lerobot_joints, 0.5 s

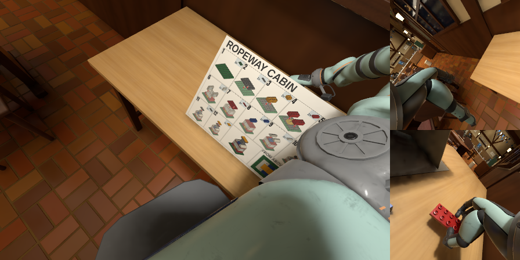R joints 59 103 -118 76 15 48 42, 321 -629 739, 0 0 -100, 91 42 0, 17, tips 14 18 91, 14 58 91, 5 37 56. L joints 149 49 -94 100 130 -95 109, 467 3 1179, 0 0 -100, -100 0 0, 81, tips 13 10 103, 18 -89 104, 3 -90 105. Torso joints 181. Base. Head -30 55. Camera 155 -38 1276, 32 -29 -90, -49 -87 10
{"right_j1.pos": 59.4, "right_j2.pos": 103.2, "right_j3.pos": -117.7, "right_j4.pos": 75.7, "right_j5.pos": 15.3, "right_j6.pos": 47.8, "right_j7.pos": 42.5, "right_grip.pos": 21, "right_thumb_x.pos": 13.8, "right_thumb_y.pos": 18.1, "right_thumb_z.pos": 90.8, "right_index_x.pos": 14.2, "right_index_y.pos": 57.7, "right_index_z.pos": 91.1, "right_middle_x.pos": 5.2, "right_middle_y.pos": 37.0, "right_middle_z.pos": 55.6, "left_j1.pos": 149.3, "left_j2.pos": 49.2, "left_j3.pos": -94.2, "left_j4.pos": 99.9, "left_j5.pos": 130.4, "left_j6.pos": -94.5, "left_j7.pos": 108.7, "left_grip.pos": 100, "left_thumb_x.pos": 12.7, "left_thumb_y.pos": 10.3, "left_thumb_z.pos": 103.3, "left_index_x.pos": 17.8, "left_index_y.pos": -89.0, "left_index_z.pos": 104.3, "left_middle_x.pos": 3.4, "left_middle_y.pos": -89.5, "left_middle_z.pos": 105.2, "t1.pos": 181.4, "forward.pos": 0.0, "left.pos": 0.0, "turn_left.pos": 0.0, "pan.pos": -30.0, "tilt.pos": 55.0}

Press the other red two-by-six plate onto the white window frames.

{"right_j1.pos": 56.1, "right_j2.pos": 89.7, "right_j3.pos": -116.8, "right_j4.pos": 49.6, "right_j5.pos": 11.4, "right_j6.pos": 61.8, "right_j7.pos": 47.0, "right_grip.pos": 17, "right_thumb_x.pos": 13.5, "right_thumb_y.pos": 19.4, "right_thumb_z.pos": 89.5, "right_index_x.pos": 14.2, "right_index_y.pos": 54.8, "right_index_z.pos": 90.2, "right_middle_x.pos": 5.2, "right_middle_y.pos": 37.0, "right_middle_z.pos": 56.4, "left_j1.pos": 149.4, "left_j2.pos": 49.4, "left_j3.pos": -94.2, "left_j4.pos": 100.1, "left_j5.pos": 130.5, "left_j6.pos": -94.5, "left_j7.pos": 108.8, "left_grip.pos": 100, "left_thumb_x.pos": 12.7, "left_thumb_y.pos": 10.3, "left_thumb_z.pos": 103.3, "left_index_x.pos": 17.8, "left_index_y.pos": -89.0, "left_index_z.pos": 104.3, "left_middle_x.pos": 3.4, "left_middle_y.pos": -89.5, "left_middle_z.pos": 105.2, "t1.pos": 181.4, "forward.pos": 0.0, "left.pos": 0.0, "turn_left.pos": 0.0, "pan.pos": -29.9, "tilt.pos": 54.9}
